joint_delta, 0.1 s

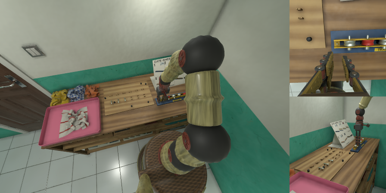R joints 10 6 42 106 -1 26 -9, 466 -77 100, 0 -1 -100, 0 -100 1, 23. Torso joints 255. Base. Camera 43 174 931, 50 -13 -85, -25 -97 0

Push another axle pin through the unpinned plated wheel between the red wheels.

R438508498491514504549500 B500500500
